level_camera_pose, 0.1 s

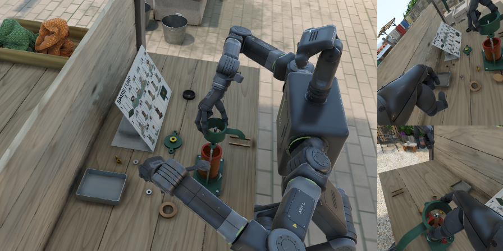R 151 950 940, 27 87 -42, -89 6 -44, 75, tips 15 2 126, 22 93 127, 5 90 125, -10 43 56, -22 42 51. L -36 899 648, -4 100 8, 40 9 -91, 10, tips 18 -29 106, 18 -65 108, 6 -44 74, -10 -40 66, -21 -39 59. Base. Camera 2000, 4 71 70, 100 -6 0
R538738485527587458411506456075t500500500i500500500m500500500r500500500l500500500 L491725412496600508540509409010t500500500i500500500m500500500r500500500l500500500 B500500500

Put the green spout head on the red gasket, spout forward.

R538738485528586457410507456060t503531498i499491501m501478497l501499501 Lt500500501l500500501
